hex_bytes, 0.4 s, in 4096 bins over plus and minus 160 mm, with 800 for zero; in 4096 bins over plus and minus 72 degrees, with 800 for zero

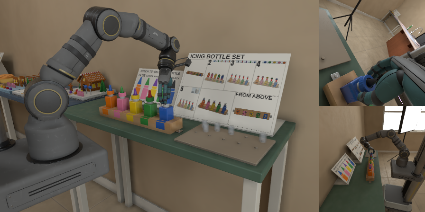R 16 213 828, 0 100 0, -34 0 -94, 39, tips 13 14 105, 20 66 106, 6 65 105. Base. Camera 329, -1 28 96, 100 4 0

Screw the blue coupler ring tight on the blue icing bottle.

81181C7EB8008017B97B47F27FF8007FD7ED800800800800800800800
